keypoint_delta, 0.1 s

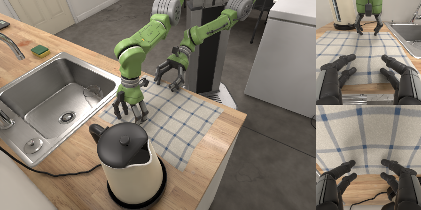R -154 576 461, -16 96 -21, 79 0 -61, 59, tips 18 -38 147, 18 38 146, -18 38 146, -18 -38 146. L -20 572 639, -55 42 -72, -79 0 61, 60, tips 18 38 147, 18 -38 147, -18 -38 147, -18 38 147. Camera 1511, -6 74 67, 100 9 0

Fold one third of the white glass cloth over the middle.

R499505501496500502503500497t500500500i500500500m500500500r500500500 L500500500497500503504500497t500500500i500500500m500500500r500500500
